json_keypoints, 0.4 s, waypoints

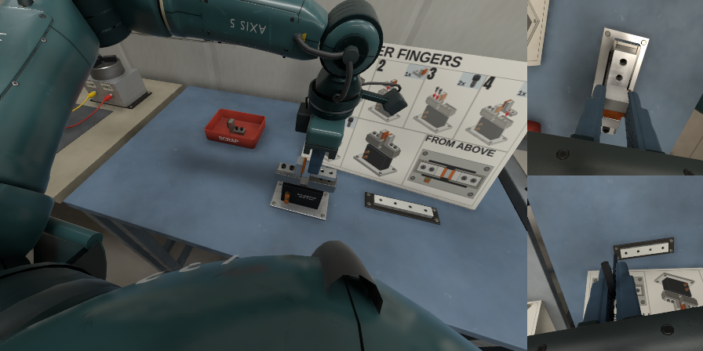R 372 -275 1107, 0 0 -100, -8 100 0, 5. L 398 9 990, 6 0 -100, -100 0 -6, 21. Base. Head 17 50. Camera 103 23 1279, 62 19 -76, 29 -96 0
{"right": {"points": [372.0, -275.7, 1226.7, 372.8, -287.7, 1106.6, 370.8, -263.1, 1106.7]}, "left": {"points": [390.9, 9.7, 1109.6, 377.1, 9.5, 988.6, 418.4, 9.3, 991.0]}, "base": [0.0, 0.0, 0.000], "head": [0.296, 0.870]}

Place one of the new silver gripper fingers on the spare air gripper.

{"right": {"points": [372.0, -275.7, 1226.7, 372.6, -285.4, 1106.7, 371.0, -265.5, 1106.8]}, "left": {"points": [386.8, 10.3, 1100.8, 386.7, 10.5, 980.3, 407.0, 10.4, 982.0]}}
